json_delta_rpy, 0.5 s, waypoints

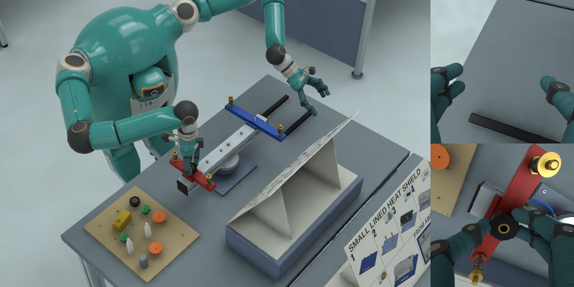R 490 -132 152, 0 0 -100, -59 81 0, 23, tips 0 -20 144, 12 18 146, -12 21 146. L 540 428 101, 70 26 -67, 35 -94 -1, 90, tips 0 54 146, 12 -53 147, -12 -53 146. Base. Camera 1474 -881 1560, -52 45 -73, 68 74 -3

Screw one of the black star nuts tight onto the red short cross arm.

{"right": {"position": {"x": 0.4, "y": 1.2, "z": 0.3}, "rotation": {"roll": 0.0, "pitch": 0.2, "yaw": -10.3}, "grip": 0.06, "thumb": {"thumb_x": 0.0, "thumb_y": 34.5, "thumb_z": -20.3}, "index": {"index_x": 0.0, "index_y": -27.3, "index_z": -13.3}, "middle": {"middle_x": 0.0, "middle_y": -32.0, "middle_z": -16.0}}, "left": {"position": {"x": 0.3, "y": 0.5, "z": -0.2}, "thumb": {"thumb_x": 0.0, "thumb_y": 0.2, "thumb_z": 0.0}, "index": {"index_x": 0.0, "index_y": -0.4, "index_z": 0.0}, "middle": {"middle_x": 0.0, "middle_y": 0.2, "middle_z": 0.6}}, "base": {"forward": 0.0, "left": 0.1, "turn_left": 0.0}}
